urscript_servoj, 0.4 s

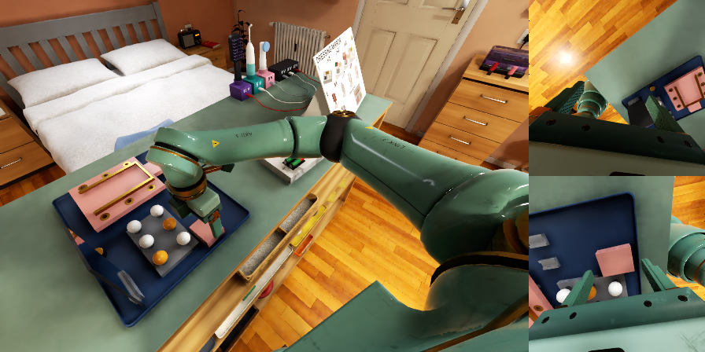R joints 80 21 -82 100 -145 115 108, 449 -49 63, 0 0 -100, -93 -38 0, 84. L joints 144 74 -106 115 -122 141 -131, 370 370 323, 1 0 -100, 87 -50 0, 110. Torso joints 309. Base. Head -30 47. Camera 146 -39 504, 59 -34 -73, -50 -87 0
servoj([1.4024, 0.3626, -1.4348, 1.7514, -2.5250, 2.0110, 1.8767]) # right
rq_move(60) # right
servoj([2.5141, 1.2898, -1.8561, 2.0106, -2.1223, 2.4627, -2.2868]) # left
rq_move(0) # left
set_torso([0.309])
set_base([0.000, 0.000, 0.0000])
set_head([-0.5229, 0.8214])

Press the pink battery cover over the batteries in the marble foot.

servoj([1.3529, 0.3625, -1.4510, 1.7189, -2.5499, 1.9590, 1.8758]) # right
set_base([0.000, 0.000, -0.0001])
